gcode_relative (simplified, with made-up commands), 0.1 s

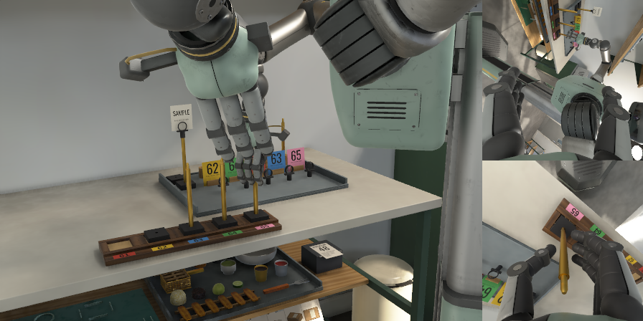R 384 -266 138, 0 0 -100, 11 99 0, 25, tips 0 -20 145, 23 22 146, 0 23 146, -23 22 147. L 205 366 450, 11 -87 -47, 24 -44 87, 126, tips 0 76 145, 23 -74 147, 0 -74 147, -23 -74 147. Base. Camera 14 925 527, 31 -91 -27, -95 -32 -3

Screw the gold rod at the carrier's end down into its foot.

T1 G91 G1 X0.5 Y0.1 Z0.1 A0.0 B-0.2 C11.2 S24.8
